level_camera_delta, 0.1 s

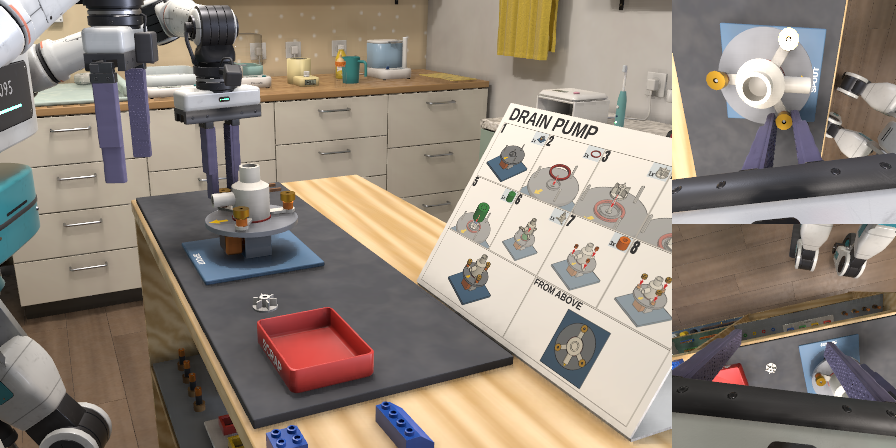R -266 199 854, 0 100 0, -4 0 100, 128. L -186 302 1072, 0 100 0, -82 0 -57, 23. Camera 416, 0 32 95, 100 0 0

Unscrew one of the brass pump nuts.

R500500500 L500497501500494500477
